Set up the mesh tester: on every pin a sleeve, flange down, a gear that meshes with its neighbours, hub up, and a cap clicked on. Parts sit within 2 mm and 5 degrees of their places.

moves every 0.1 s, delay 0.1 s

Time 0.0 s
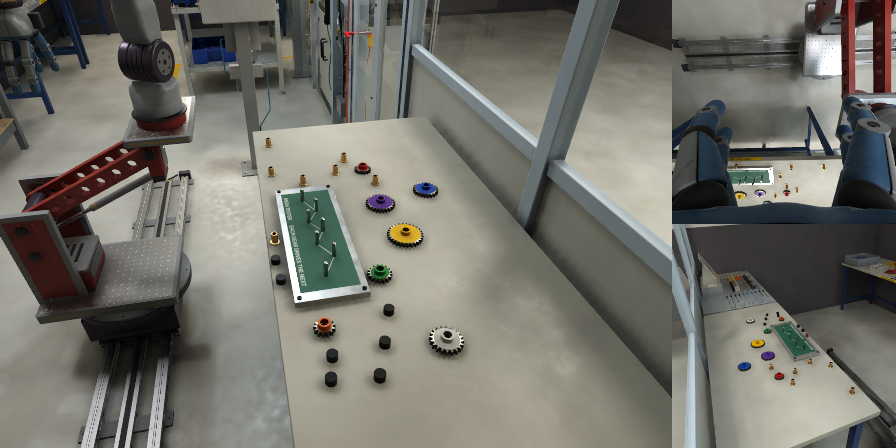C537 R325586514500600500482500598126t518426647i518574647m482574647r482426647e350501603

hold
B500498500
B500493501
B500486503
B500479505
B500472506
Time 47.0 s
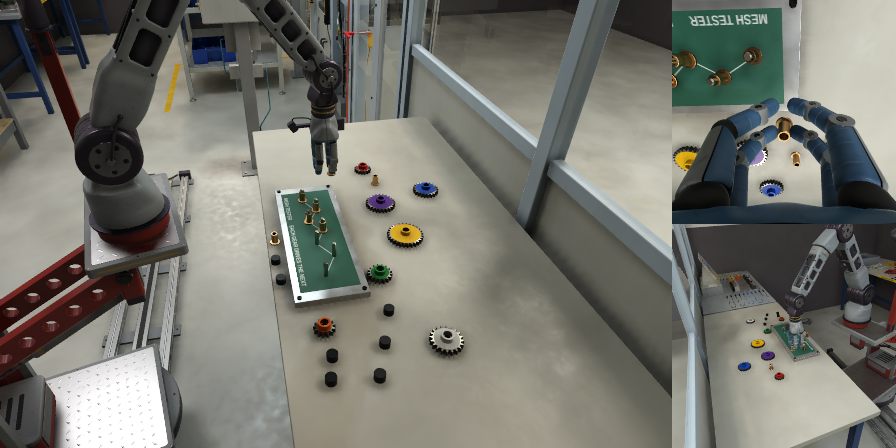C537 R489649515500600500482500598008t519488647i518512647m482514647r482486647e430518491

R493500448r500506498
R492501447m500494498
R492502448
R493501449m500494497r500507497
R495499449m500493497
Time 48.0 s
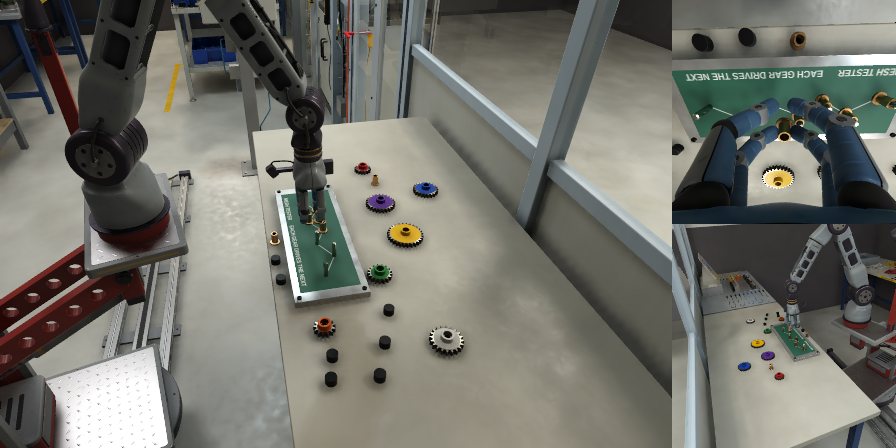C537 R481650462500600501482499598008t519488647i518512647m482514647r482486647e424512465

R499502489
R500501496r500509497
Rm500491497
hold
hold
R500503501m500490497r500510497
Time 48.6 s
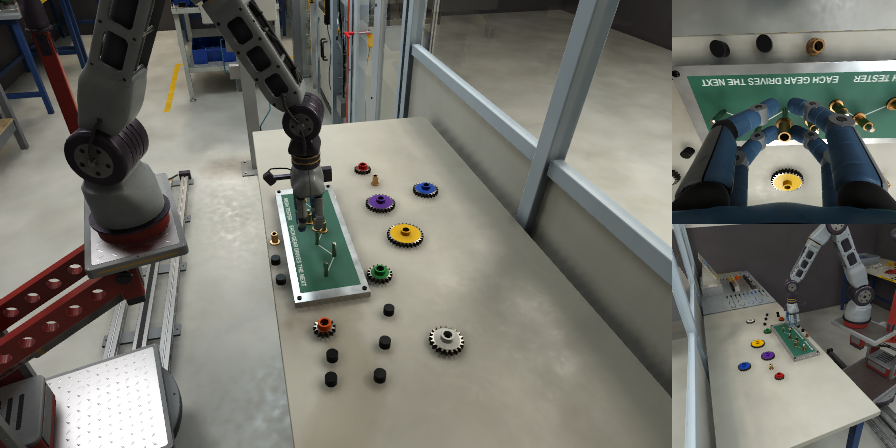C537 R481651458500600500482500598008t519488647i518512647m482514647r482486647e424512463

R500505501
R499506500
R499507500m500490496
R499510500r500511496
R499511500m500489496
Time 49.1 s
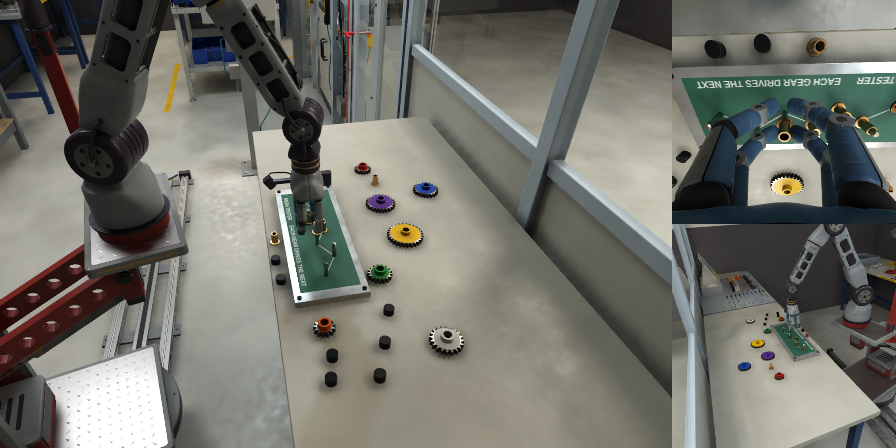C537 R480654458500600500482500598008t519488647i518512647m482514647r482486647e426513463

R499514500
R500515500
R500515500
R500512500m500489495
R500507500m500488495r500512495
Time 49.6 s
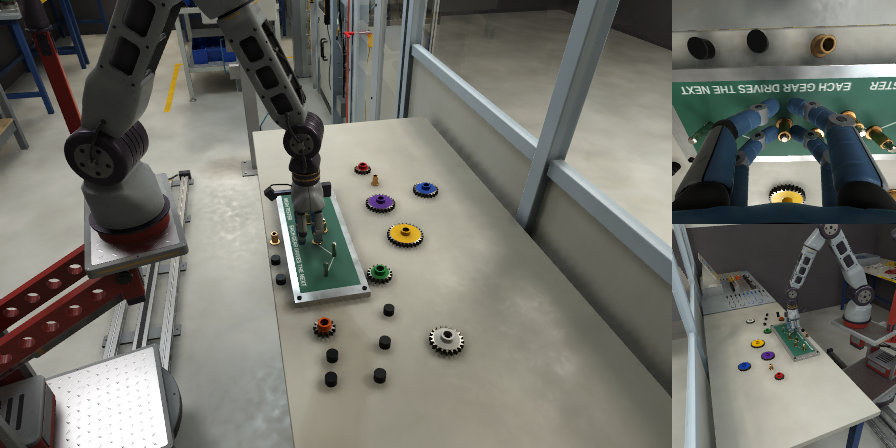C537 R480661458500600500482500598008t519488647i518512647m482514647r482486647e432516462

hold
R500501500
hold
Rt500498500i500502500m500490495r500510495
R500500500t500495500i500506500m500494496r500506496
Rt500492500i500508500m500498496r500502496
R500499500i500507500m500499497r500501497
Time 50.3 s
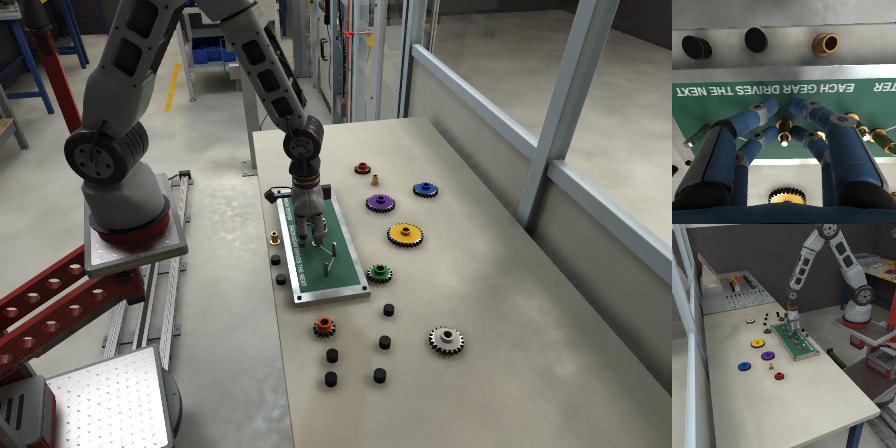C537 R480662458500600500482500598012t519486647i518514647m482514646r482486646e434517462

R501498500m500500498r500500498
R501497500m500500499r500499499
R500497500m500501500r500498500
R500494500m500502501r500498501
R500490500m500503502r500496502
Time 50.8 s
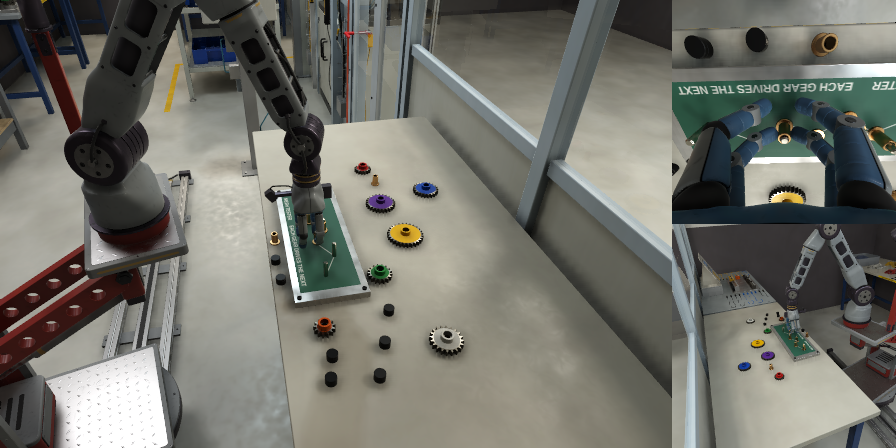C537 R480661458500600500482500598025t519479647i518520647m482515644r482484644e433517462

R500481500m500504502r500496502
R502474503m500504502r500497502
R510476518r500498501
R519483534
R524491543
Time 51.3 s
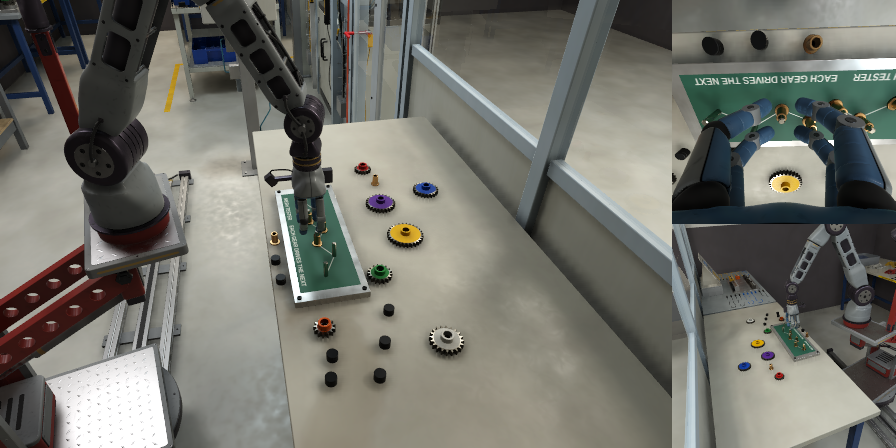C537 R481652459500600500482500598025t519479647i518520647m482520646r482480646e426513464

R526496545
R525501546
R524502547
R524501547
R526499548
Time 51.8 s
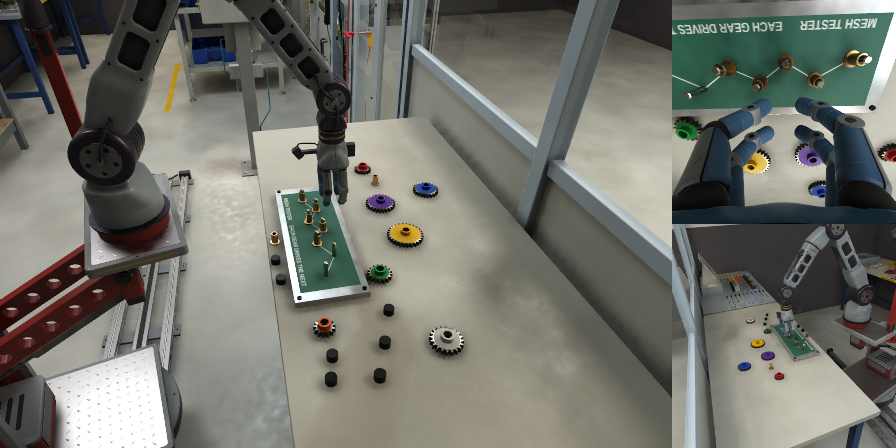C537 R495649485500600499482501598025t519479647i518520647m482520647r482480646e433517475

R526499547
R527499546
R526500545
R526503545
R526508545
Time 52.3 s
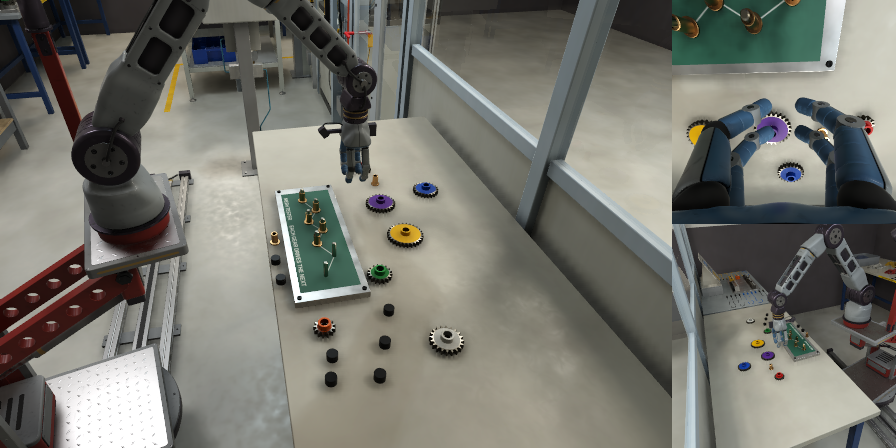C537 R510649509500600499482501598025t519479647i518520647m482520647r482480646e441525488

R525513543
R518518534
R511520523
R506516511
R503511504
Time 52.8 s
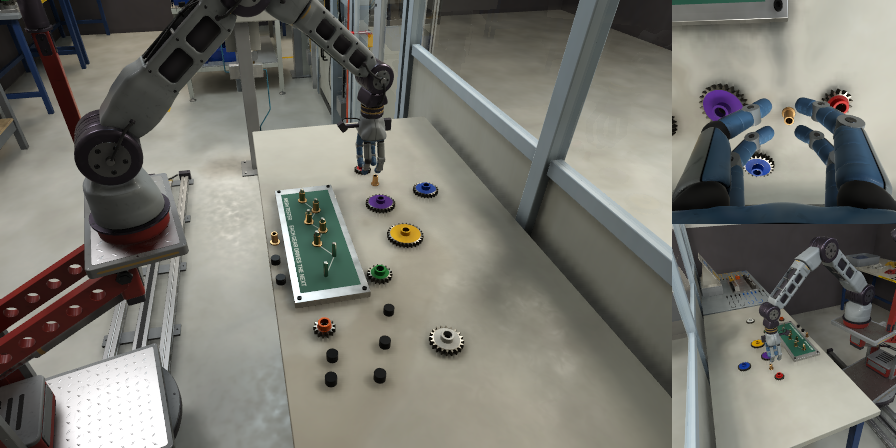C537 R521656529499600499482501598025t519479647i518520647m482520647r482480646e451538499

R500506500
R500502500
hold
R500500500
hold
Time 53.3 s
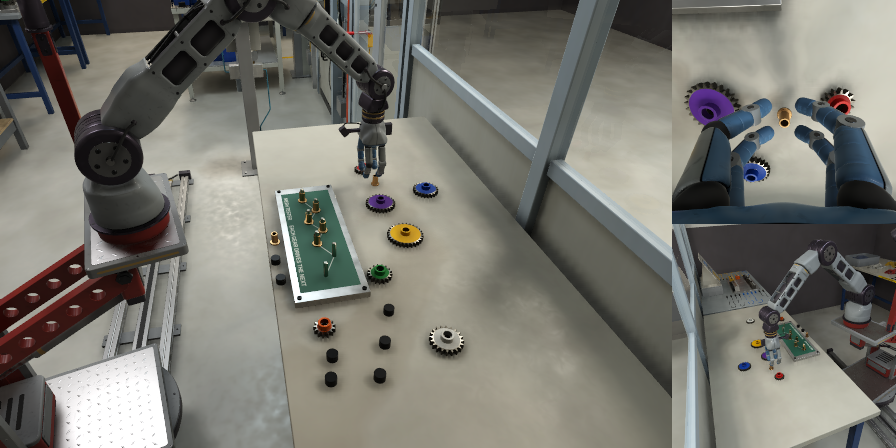C537 R522659530500600500482500598025t519479647i518520647m482520647r482480646e453539500

R500505500
R500509500
R499512500
R499513500
R500511500
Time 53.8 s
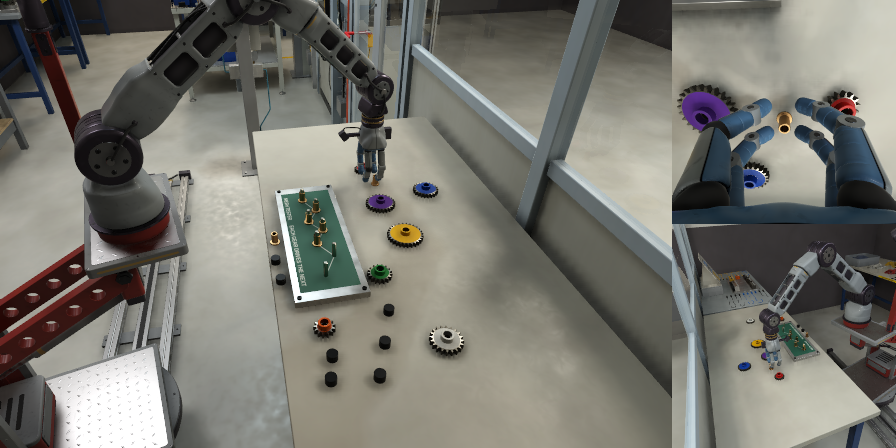C537 R521663530500600500482500598025t519479647i518520647m482520647r482480646e454541500

R500507500
hold
hold
hold
R500501500t500502500i500498500m500498500r500501500
Rt500505500i500495500m500495500r500505500
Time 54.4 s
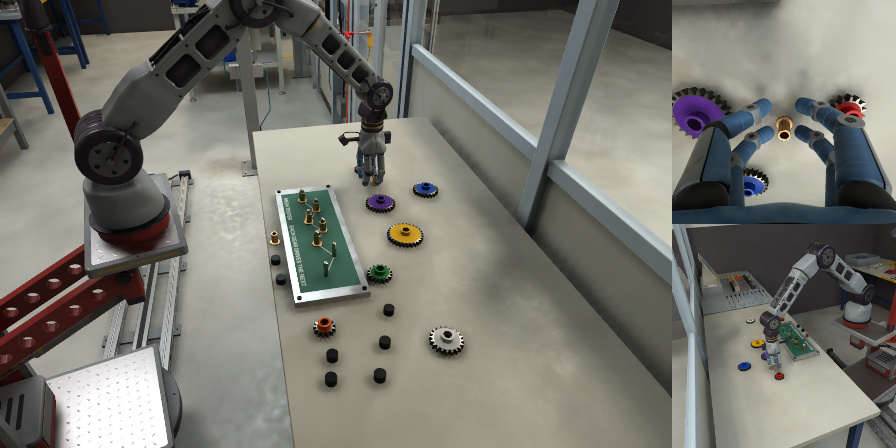C537 R521666530500600500482500598025t519479647i518520647m482520647r482480646e455542501

Rt500505500m500495500
Rt500505500i500495500m500495500r500505500
Rt500504500i500495500m500495500r500505500
Rt500508497i500489496m500489496r500511496
Rt500515493i500478489m500477489r500523489
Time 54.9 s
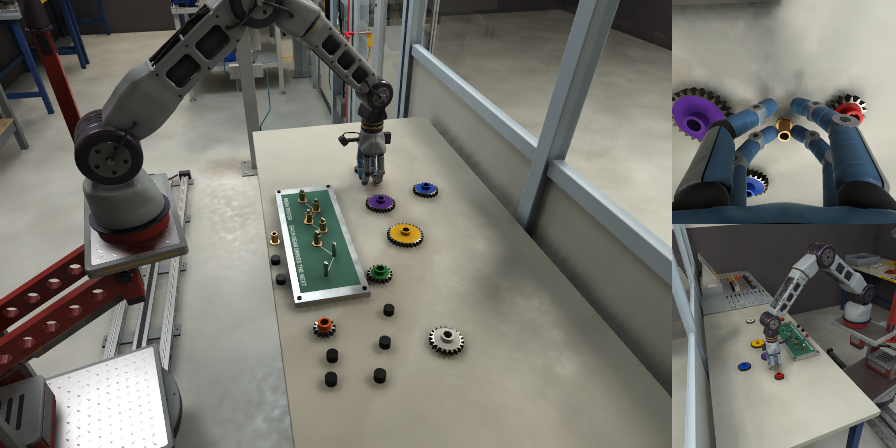C537 R521666530500600500482500598012t519486647i518514647m482515647r482485647e455543501

R500499499t500517491i500475486m500472485r500528485
R500495499t500510495i500485492m500477488r500523488
R500489497t500507497i500489495m500479490r500520491
R497481490500499500500t500506497i500491496m500481491r500518492
R494475482t500505497i500492496m500482491r500517492
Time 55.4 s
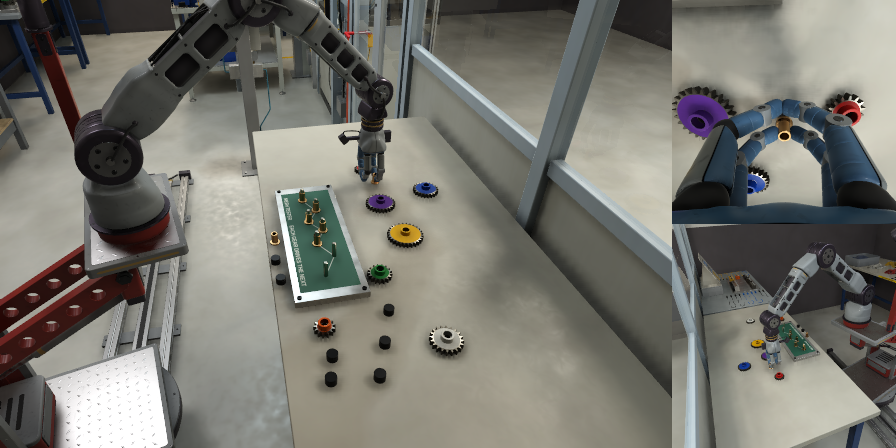C537 R521664529500600500482500598000t519493643i518504642m482513646r482487646e454541500

R490475473500499500500t500505498i500493497m500483493r500516493
R486480465t500504498i500494497m500484493r500515493
R484486457500499500500
R483491453
R483495450500498501500
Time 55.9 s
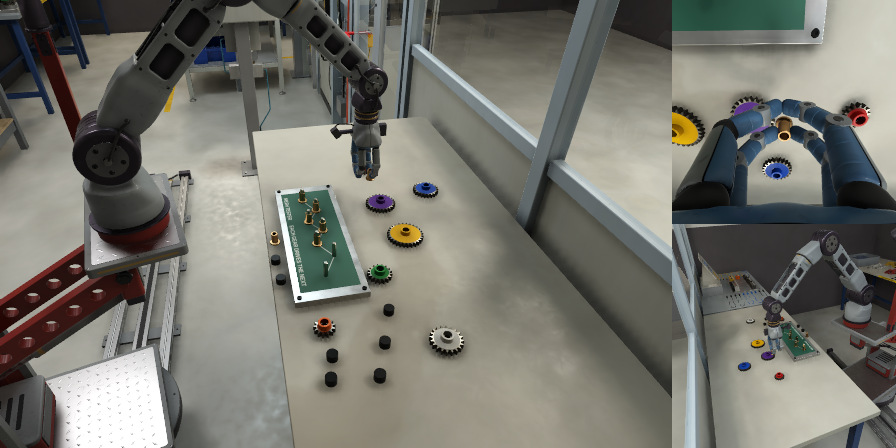C537 R515653514500600500480500598000t519493644i518504643m482513646r482487646e446529490

R483498450
R483500451499499500500r500515494
R483500452499499500500
R484498452500498500500
R484497452m500485493
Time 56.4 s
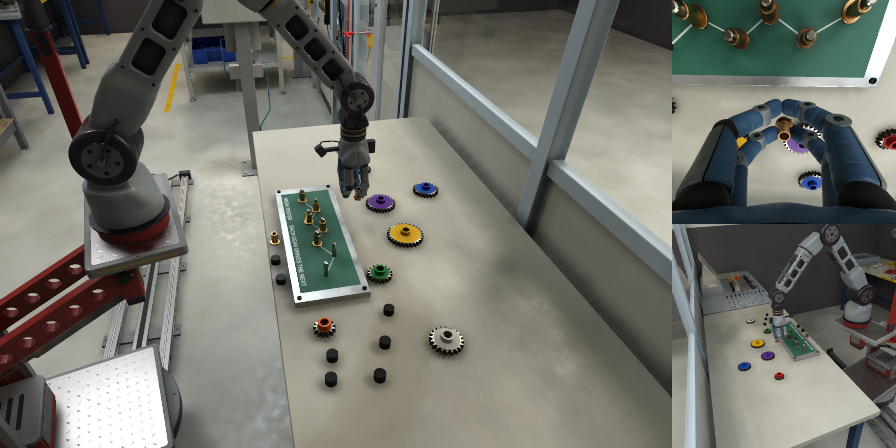C537 R506652487500600500477500597000t519492644i518504643m482513646r482487646e440522477

R483498451499499500500
R483500451499499500500t500504498
R483499452
R483499454500499501500
R486500461499498501500m500484493
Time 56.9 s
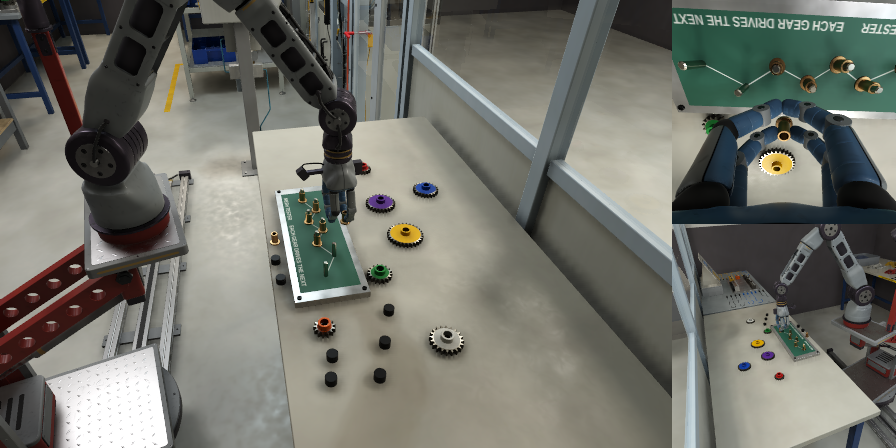C537 R496651461500600501475500597000t519492644i518504643m482513646r482487646e434517464

R489501470499498500500t500505498r500516493
R493500481
R496500489
R499501495
Rt500504498m500485493r500515493
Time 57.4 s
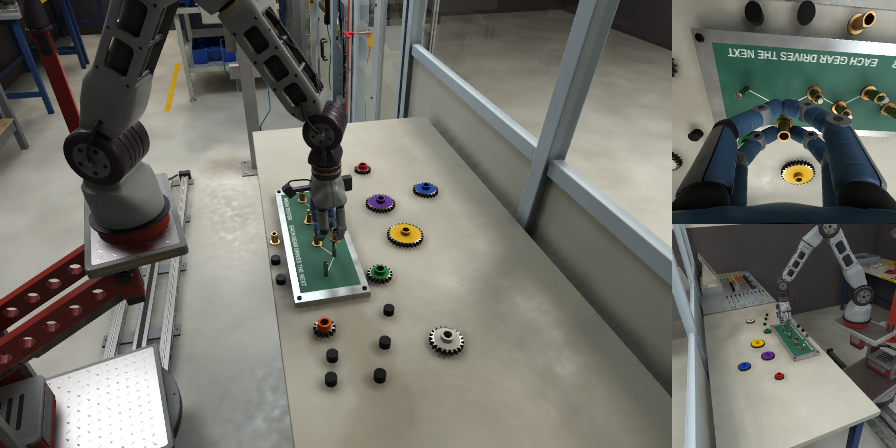C537 R491651447500600500473500596000t519493644i518504643m482513646r482487646e431516458

R500500500i500495498m500485494r500515494
hold
Rr500514494
hold
R500501500t500503498m500486493
R500503501m500486494
R500505501
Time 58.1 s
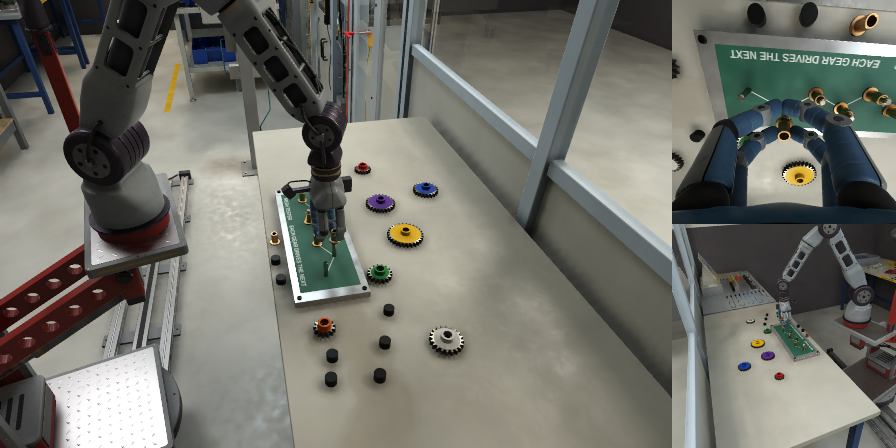C537 R491651447500600500473500596000t519492644i518505643m482513646r482487646e431516458

R500506500t500505498i500493497m500484493r500516493
R500508499t500506498i500492496m500482492r500518492
R501510499t500507497i500491495m500481491
R501512500m500482492
R501514500t500506497i500493496m500483492r500517492
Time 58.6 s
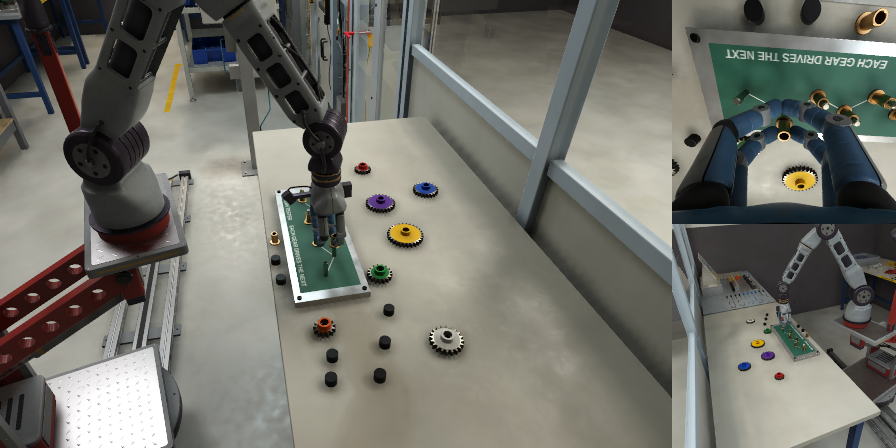C537 R491654447500600500473500596000t519492644i518504643m482513646r482487646e434518457

R500515500t500505498i500494497m500484493r500516493
R500514500
R500509500
R500505500r500515494
Rt500504498
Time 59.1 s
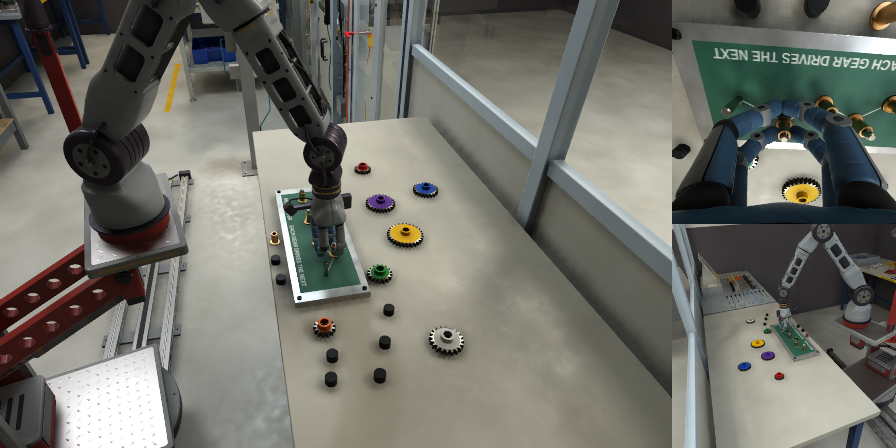C537 R491662447500600500473500596000t519493644i518504642m482513646r482487646e438521456

Ri500495498m500485494
Rr500514494
R500499500t500502499i500497499m500487495r500512495
Rt500496501i500504501m500495498r500505498
R500499500t500490502i500513503m500504500r500496500
R500499500t500488503i500515504m500507501r500493501
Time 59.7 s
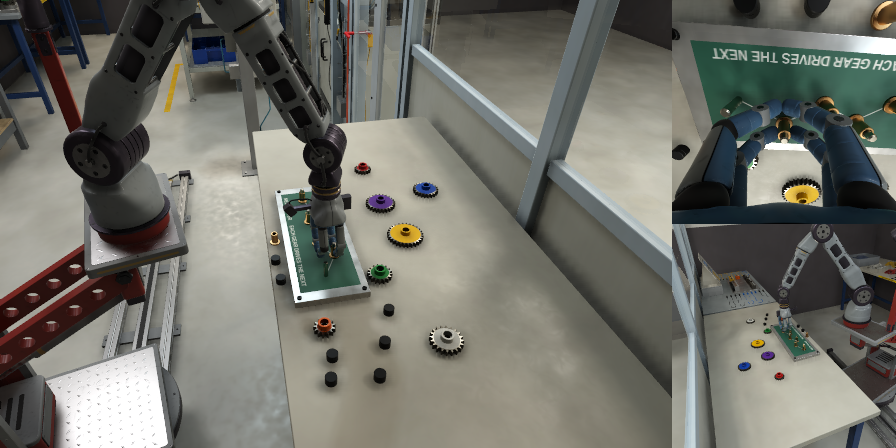C537 R491662447500600500473500596000t519490644i518506643m482514646r482486646e439521456

R500498500t500491502i500512503m500508501r500493501
Rm500505501
R500497499m500502500r500498500
R500494499
R500487500
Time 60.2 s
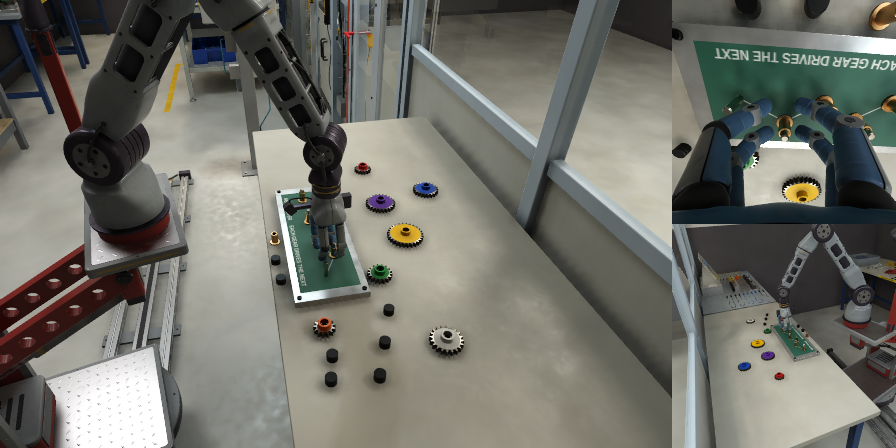C537 R491661447500600500473500596024t519480647i518520647m482521647r482479647e438521456

R501478500500500501500
R493474504500501502500
R479478510499502502500
R467485516499502502500
R460494519500501503500
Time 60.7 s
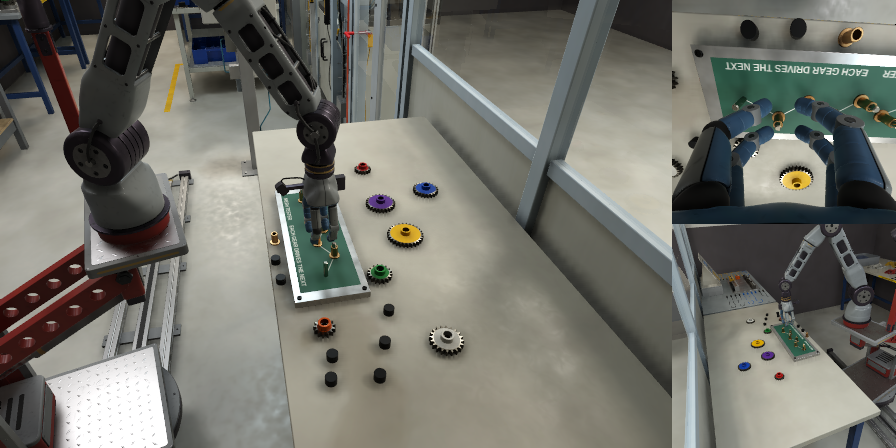C537 R485650449498600499475500597024t519480647i518520647m482521647r482479647e429515459

R457499520500502503500
R456500520499502503500
R458502519499502502500
R461509519500502503500
R471515515500502503500
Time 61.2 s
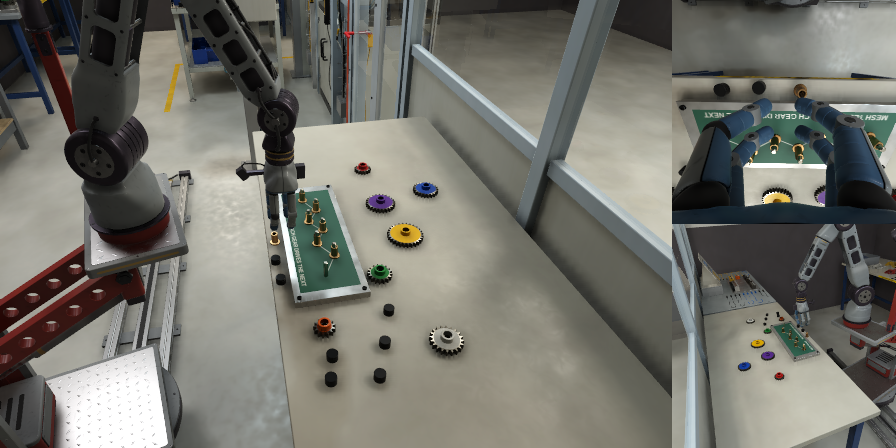C537 R465650459494600498478501597024t519480647i518520647m482521647r482479647e416508464

R484521509500502503500
R492520504
R494515501500501502500
R495507500
hold
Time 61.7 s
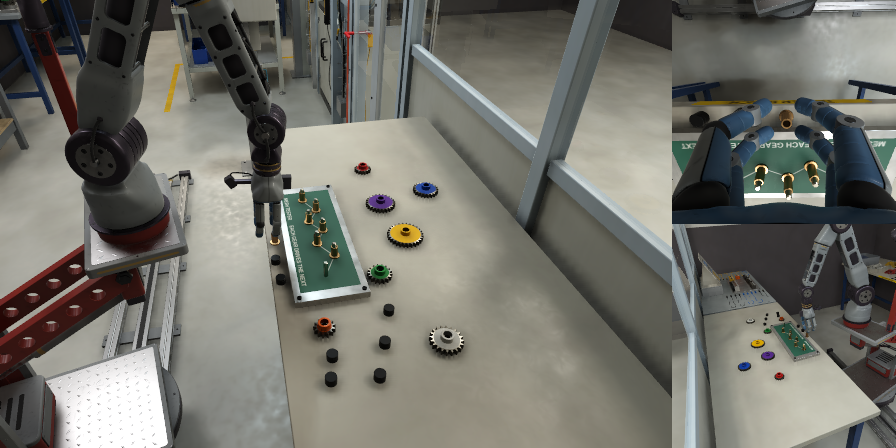C537 R455659464490599498481500598024t519480647i518520647m482521647r482479647e421510466

hold
hold
R500505501
R500510501
R500513501
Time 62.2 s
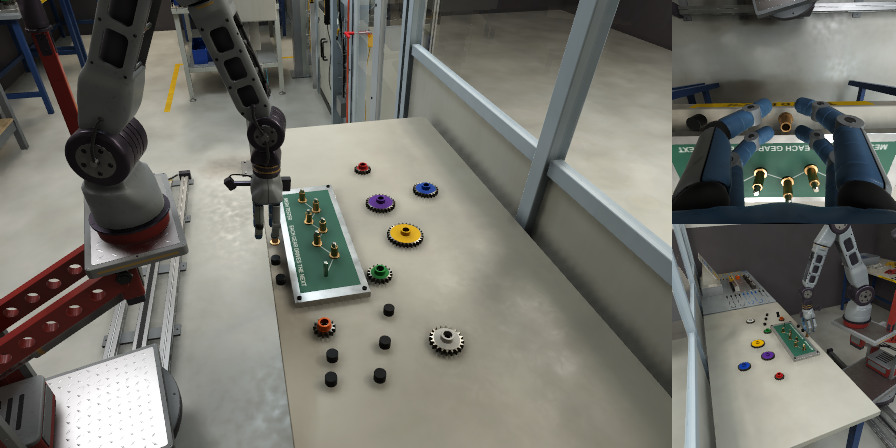C537 R455660464489599498481500598024t519480647i518520647m482521647r482479647e423511466

R499512501
R500510501
R500506500
hold
hold
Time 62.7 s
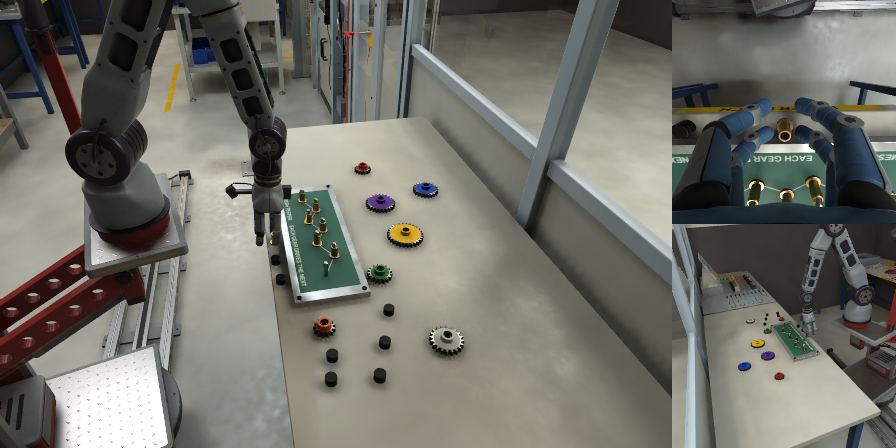C537 R455665464489599498481500598024t519480647i518520647m482521647r482479647e429514466

hold
R500501500t500504500i500496500m500496500r500503500
R500502499t500505500i500495500m500495500r500505500
Rt500505500i500495500m500495500
R500500500t500505500i500495500m500495500r500505500
Rt500501500i500499500m500498500r500502500
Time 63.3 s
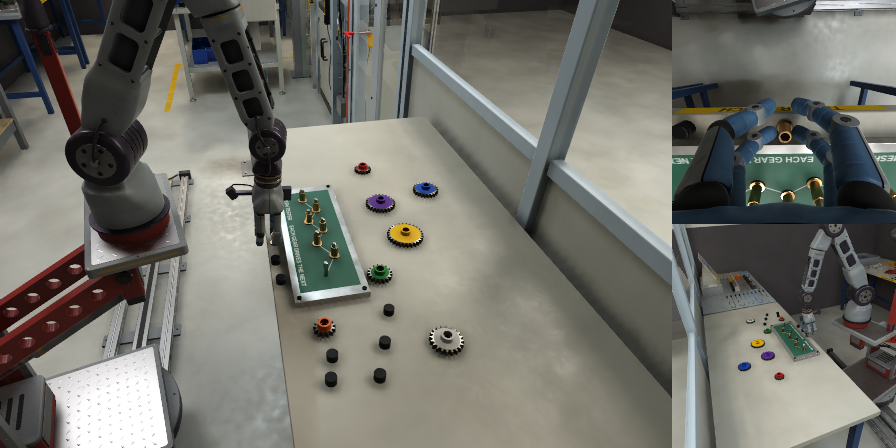C537 R455666464490599498481500598015t519485647i518515647m482516647r482483647e429515466

Rt500507497i500490496m500490496r500510496
Rt500513494i500481491m500481491r500519491
R500499500t500516493i500477489m500476489r500523489
R503494500t500510495i500485492m500478489
R506488498t500508496i500489494m500480490r500520491
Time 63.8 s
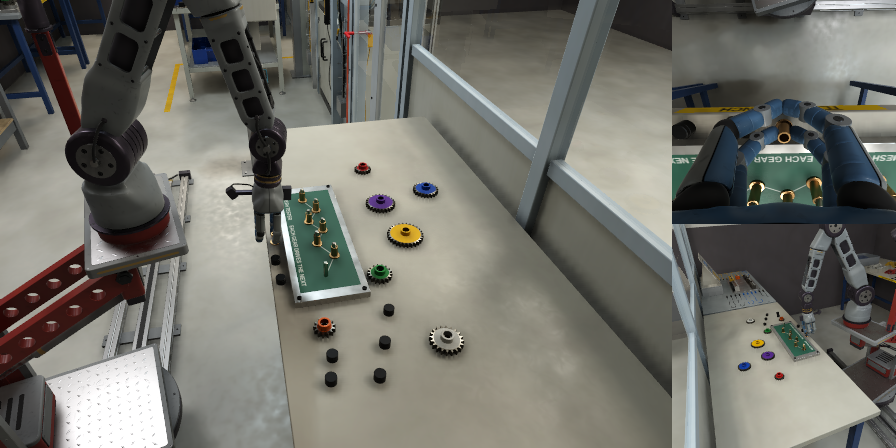C537 R455665464489599498481500598000t519493644i518504643m482513646r482487645e429514466

R507479495t500506497i500491496m500482492r500518493
R508472490t500505497i500492496m500484493r500516493
R516472480t500505498i500493497r500516494
R526477470t500504498m500485494r500515494
R533486464i500494497
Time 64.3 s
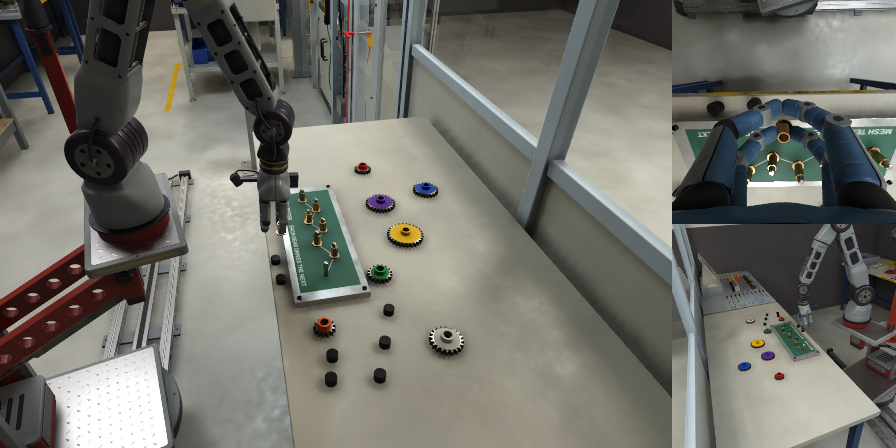C537 R461653458490599498481500598000t519493644i518504643m482513646r482486646e420510464

R536493462m500486494r500515494
R538499462t500504498r500514494
R537501463
R532501468i500495498
R525499474
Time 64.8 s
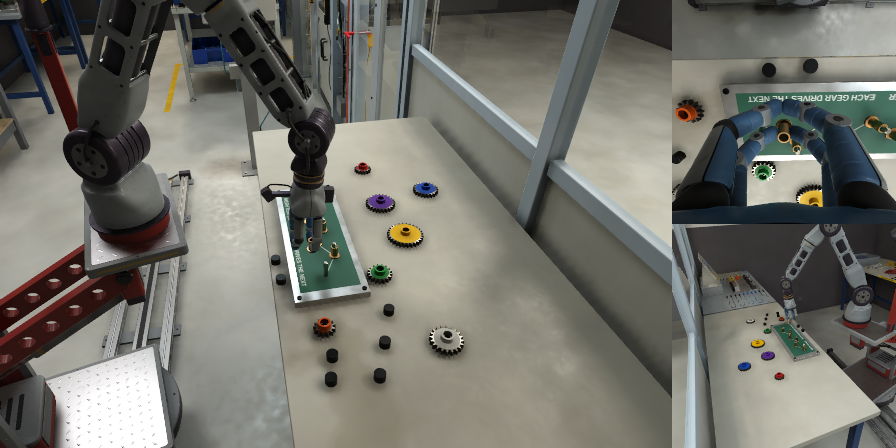C537 R480651438489599499481499598000t519492644i518504643m482513646r482486646e428514455

R516499482
R509501489i500494497
hold
hold
R500499500
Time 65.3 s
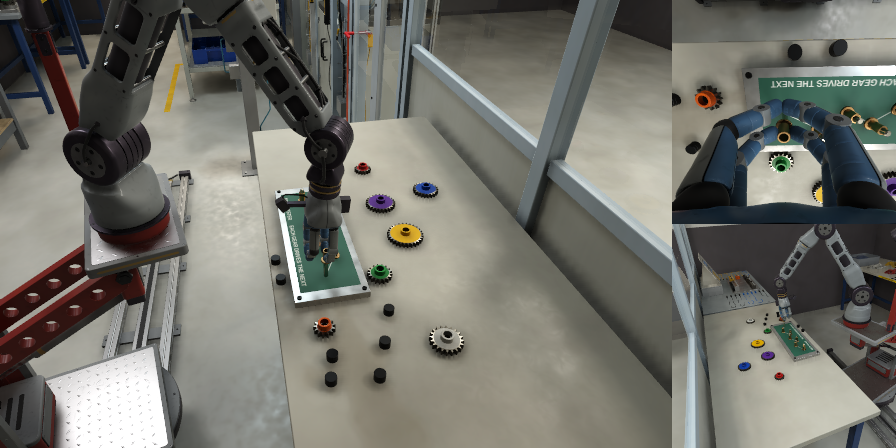C537 R486651431489599498481500598000t519493644i518505643m482513646r482486646e432518450

hold
R500500500
R499502501
R499505501
R499507501
R499507500
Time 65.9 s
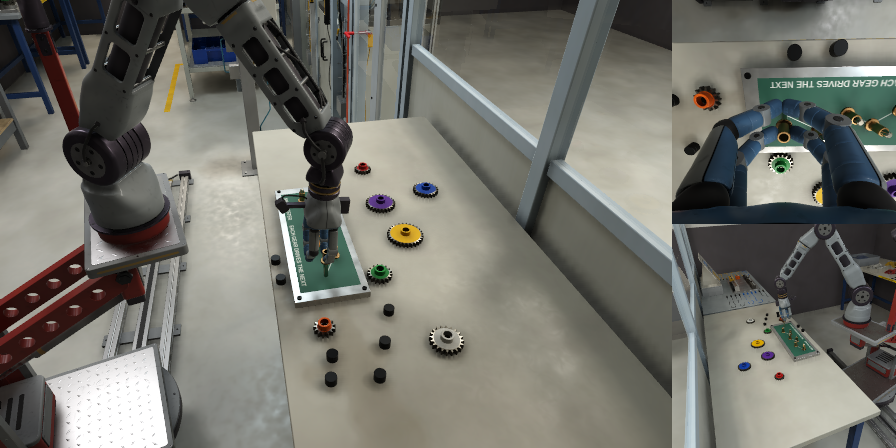C537 R486652431489599498481500598000t519493644i518505643m482513646r482486646e433518450

R499509500
R500511500
R500514500
R501515500
R500515500
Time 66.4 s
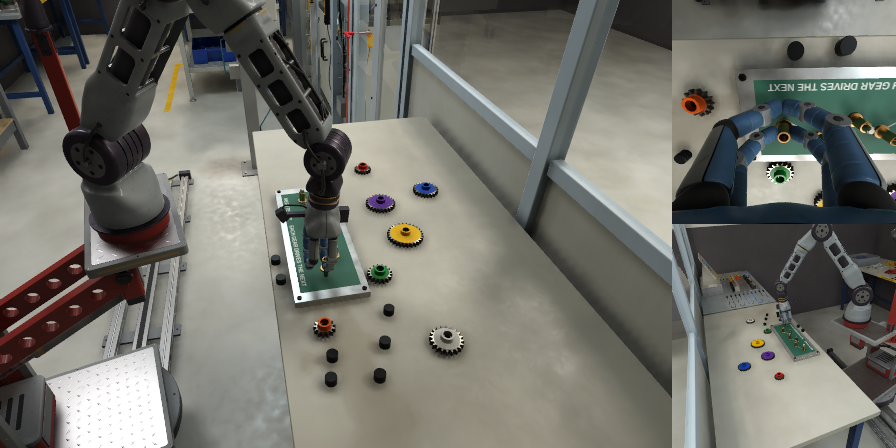C537 R485658431489599498481500598000t519493644i518505643m482513646r482486646e436520449

R500512499
R499507499
R500503500m500486494
hold
Rt500505498m500485494r500514494
Rt500504498m500486494
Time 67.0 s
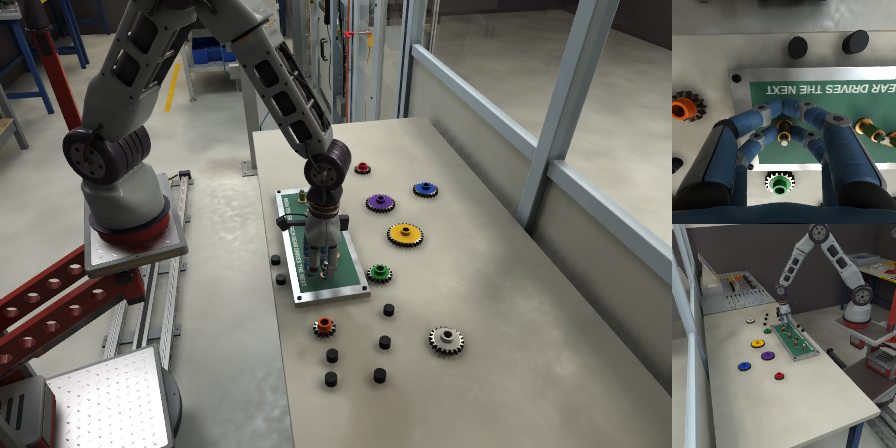C537 R485662431490599498481500598000t519493644i518505643m482513646r482486645e439523448

R500499500t500499500i500500499m500491497r500509497
R500498499t500490502i500511503m500503500r500498500
Rt500485503i500518504m500510501r500490501
R500499500t500486502i500518503m500511500r500489501
R500498500
R500497500m500504500r500496500
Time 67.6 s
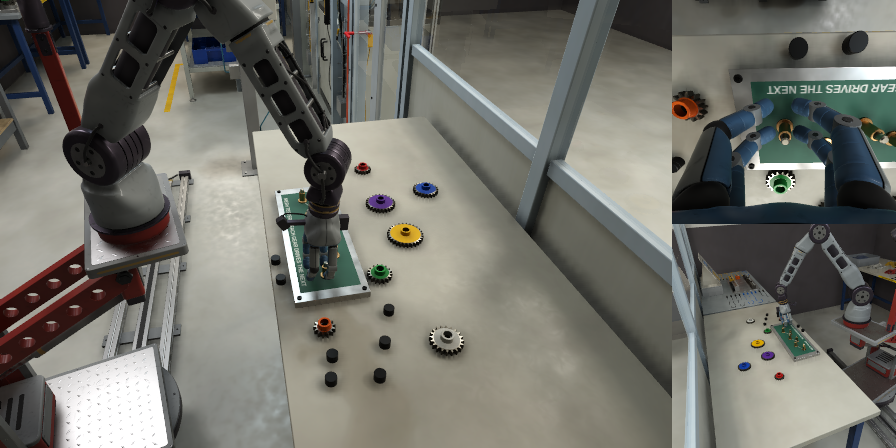C537 R485662431490599498481500598024t519479647i518519646m482520646r482479646e439523448

R500495500r500499500
R501491501
R502481501500500499500
R505474505
R514477520500500498500
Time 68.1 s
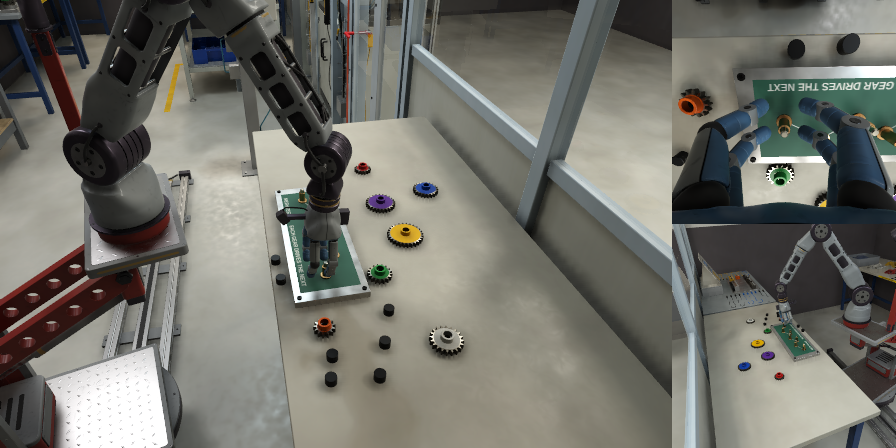C537 R486657431490599498481500598032t519476646i518524646m482524646r482476647e436520449

R525486537501500497500
R528494546501500497500
R528499547501500497500
R527500547501500497500
R527499546501500497500
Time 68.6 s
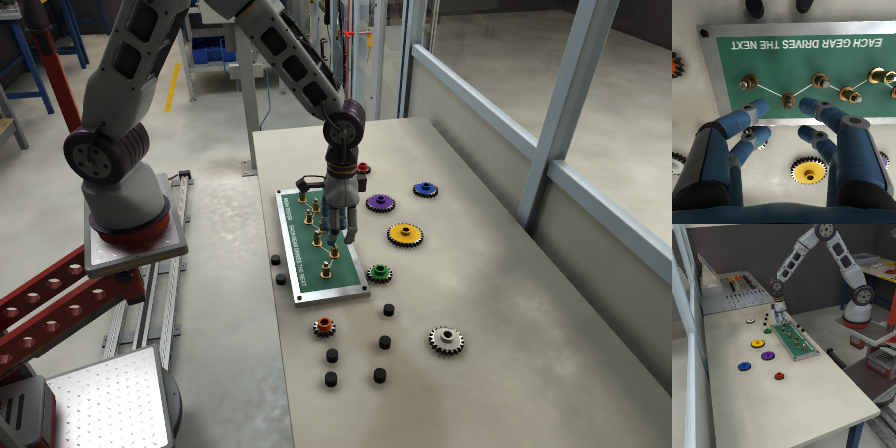C537 R498650449495600499481500598032t519476646i518524646m482524646r482476647e436519459

R527499547501500497500
R527500548501500497500
R527499547501500496500
R527499546502500496500
R527500546502500496500
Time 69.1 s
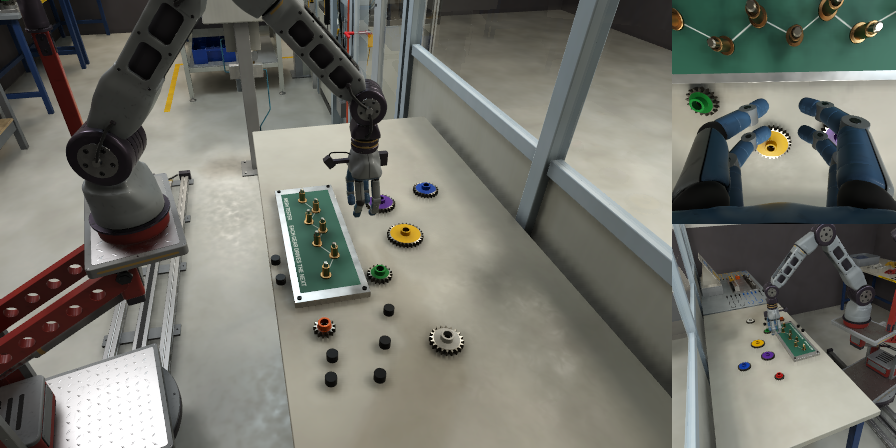C537 R513650474500600499481501598032t519476646i518524646m482524646r482476647e443523471

R527503546501500497500
R527506545501500497500
R524511543501500497500
R517516533501500496500
R511520521501500496500
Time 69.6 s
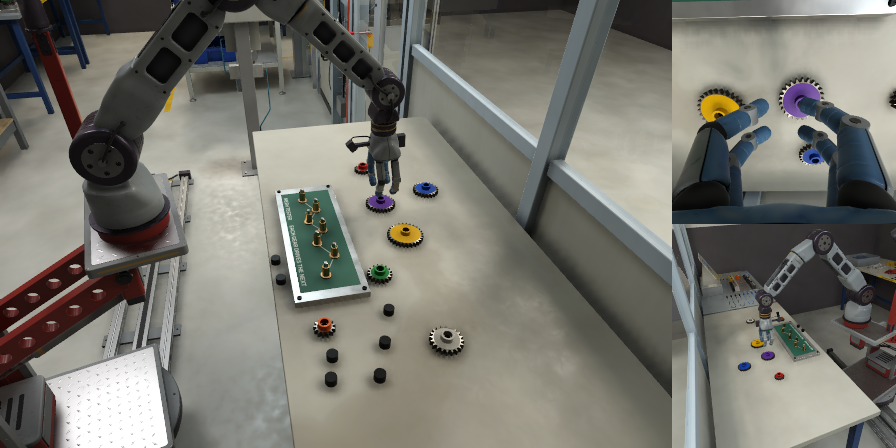C537 R528652498506600501481500598032t519476646i518524646m482524646r482476647e451532482

R506517509501500497500
R503512503501500498500
hold
R500502500
hold
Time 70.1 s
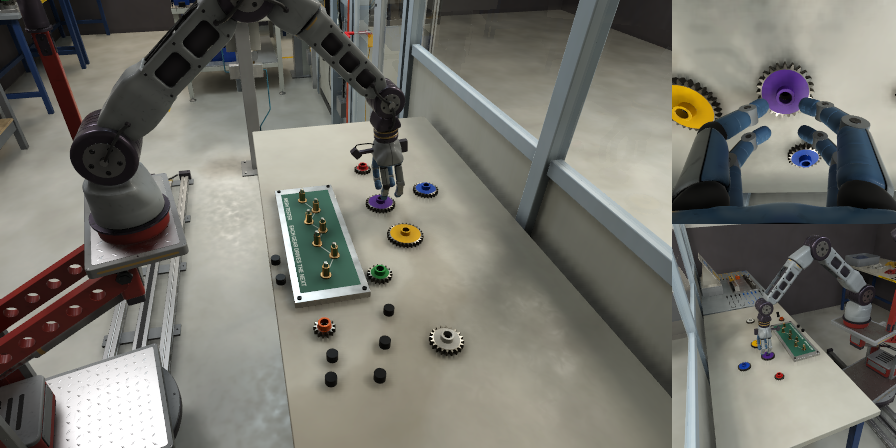C537 R531659504510599502481500598032t519476646i518524646m482524646r482476647e454536486

hold
R500504501
R500509503
R499512502
R499511501
R500509500
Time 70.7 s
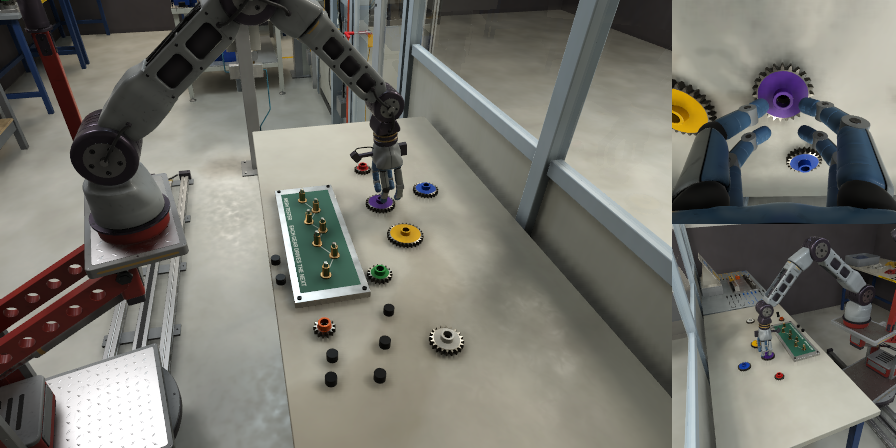C537 R531662505510599502481500598032t519476646i518524646m482524646r482476647e456538486

R500506500
hold
hold
hold
R500501500t500503500i500497500m500497500r500503500
R500502500t500507500i500494500m500493500r500507500
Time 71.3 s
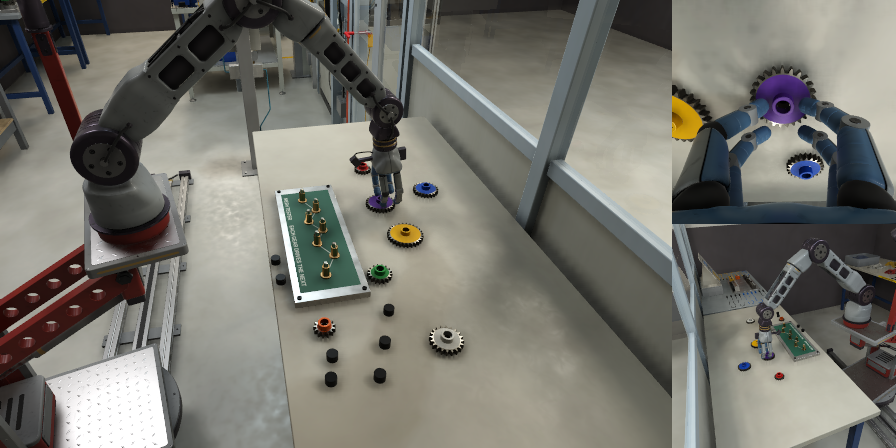C537 R531665505510599502481500598032t519476646i518524646m482524646r482476647e457539487

Rt500510500i500491500m500490500r500510500
Rt500511500i500489500m500489500r500511500
Rt500506498i500492497m500492497r500508497
Rt500519490i500473486m500476486r500525486
Rt500531481i500458471m500463473r500537473
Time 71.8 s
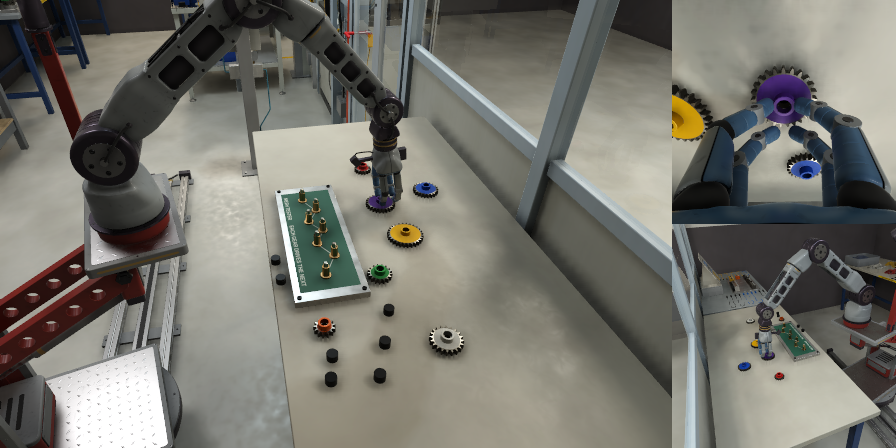C537 R531665504510599502481500598020t519482647i518518647m482511645r482489645e457539487

Rt500533479i500455469m500466475r500534474
Rt500536478i500453467m500466476r500534475
Rt500535479
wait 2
R500497500
R499492500
R497481500
